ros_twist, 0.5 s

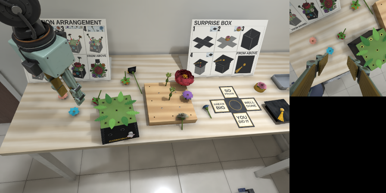R 827 -205 178, 6 2 -100, 22 -98 -1, 70. Base. Camera 693 -628 671, 50 34 -80, 63 -78 6

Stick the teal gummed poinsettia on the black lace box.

twist: {linear: {x: -0.001, y: 0.080, z: -0.152}, angular: {x: -0.01, y: 0.11, z: 0.14}}
gripper: {position: 0.070}
cmd_vel: {linear: {x: 0.000, y: 0.000}, angular: {z: 0.000}}
